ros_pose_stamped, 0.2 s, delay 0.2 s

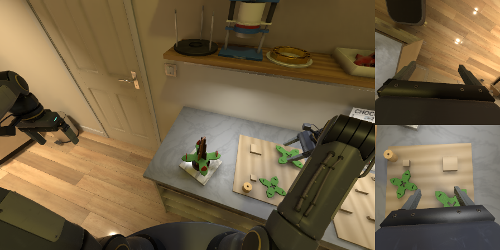R 453 -510 982, 14 46 -87, 96 -29 0, 85. L 400 463 1164, 0 0 -100, 0 100 0, 110. Base. Camera 54 -2 1584, 70 -2 -71, -3 -100 0
right_pose: {position: {x: 0.4531, y: -0.5097, z: 0.9825}, orientation: {x: -0.778, y: -0.576, z: -0.202, w: 0.148}}
right_gripper: {position: 0.0853}
left_pose: {position: {x: 0.4004, y: 0.4628, z: 1.1642}, orientation: {x: 0.000, y: -1.000, z: 0.000, w: 0.001}}
left_gripper: {position: 0.1100}
base: {forward: 0.0000, left: 0.0000, turn_left: 0.000}

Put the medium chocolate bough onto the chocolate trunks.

right_pose: {position: {x: 0.4767, y: -0.5697, z: 0.9487}, orientation: {x: -0.775, y: -0.555, z: -0.247, w: 0.176}}
left_pose: {position: {x: 0.4004, y: 0.4623, z: 1.1645}, orientation: {x: 0.000, y: -1.000, z: 0.000, w: 0.001}}
base: {forward: 0.0000, left: 0.0001, turn_left: 0.000}
